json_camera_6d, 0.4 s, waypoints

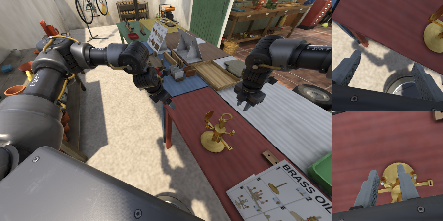R 376 -23 603, 24 55 80, 41 69 -60, 31. L 7 -47 626, 38 35 86, 62 59 -52, 84. Base. Camera 713, 0 -66 -75
{"right": {"position": [0.376, -0.023, 0.603], "rotation": [0.882, -0.467, 0.060, 0.406, 0.690, -0.599], "gripper": 0.031}, "left": {"position": [0.007, -0.047, 0.626], "rotation": [0.686, -0.728, -0.013, 0.618, 0.591, -0.518], "gripper": 0.084}, "base": [0.000, 0.000, 0.000]}

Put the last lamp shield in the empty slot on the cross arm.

{"right": {"position": [0.491, 0.098, 0.551], "rotation": [0.882, -0.467, 0.060, 0.405, 0.689, -0.601], "gripper": 0.031}, "left": {"position": [0.007, -0.046, 0.626], "rotation": [0.686, -0.728, -0.013, 0.618, 0.592, -0.518], "gripper": 0.084}, "base": [0.000, 0.000, 0.000]}
